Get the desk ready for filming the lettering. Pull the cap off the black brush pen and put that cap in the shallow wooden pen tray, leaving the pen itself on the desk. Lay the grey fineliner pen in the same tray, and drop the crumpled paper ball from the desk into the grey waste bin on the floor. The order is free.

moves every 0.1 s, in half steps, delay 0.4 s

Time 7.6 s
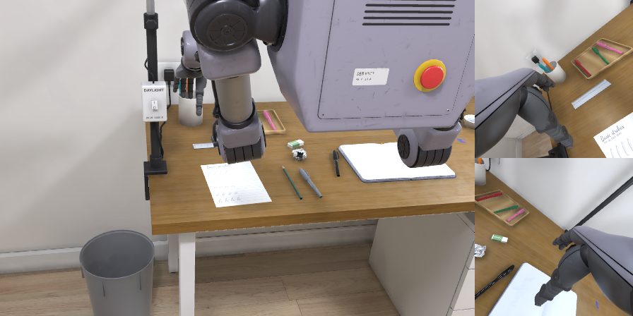C531 R598636581500600500481500598096t515488623i526605624m505606625r484606622l460602603e605623486 L476642569500600500518500402096t515512623i526395624m505394625r484394622l460398603e505619473

hold
Rm500498500
Rm500481499r501490501l500498501
Rm500456485r504458494l505476507
Rm500445462r505437467l511447495
Ri500499500m500459456r503450447l512440467
Rm500483469r501479458l507462454
Rr500496480l501490466
Ri500501500m500499494r500499493l499502485
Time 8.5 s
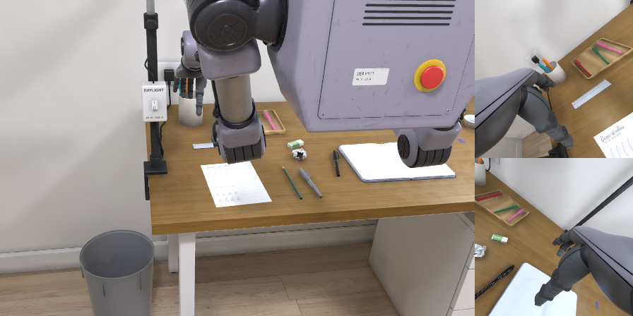C531 R598636581500600500482500598080t515488623i526605624m505561609r488562613l466574609e605623486 L476642569500600500518500402096t515512623i526395624m505394625r484394622l460398603e505619473

Rm500500496r500500495l500501494
Rr500501496
Lr501511501l501502501
Rl500500499 Lr504542494l505524507
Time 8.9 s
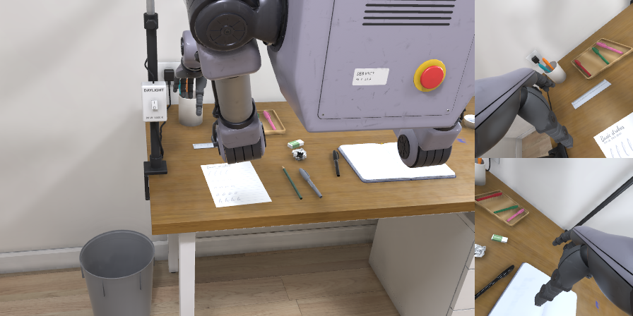C531 R598636581500600500482500598072t515488623i526605624m505544577r489539570l473538563e605623486 L476642569500600500518500402096t515512623i526395624m505394625r484394622l460398603e505619473

Lr505563467l511553495
Lr503550447l512560467
Lr501521458l507538454
Lr500503480l501510466
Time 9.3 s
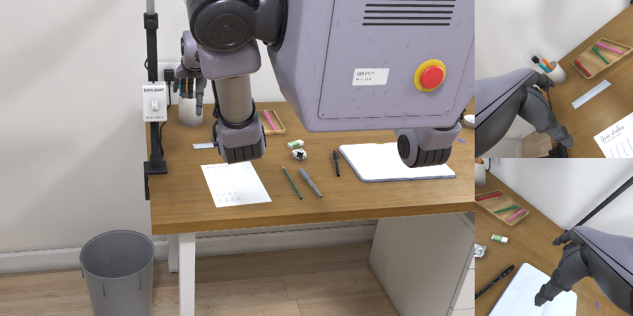C531 R598636581500600500481500598072t515488623i526605625m505544575r489540566l473537560e605623486 L476642569500600500518500402096t515512623i526395624m505394625r485411622l462405606e505619473

Lr500501493l499498485
Lr500500495l500499494
R498500499 L498500499
R497500495 L497500495 B502498500
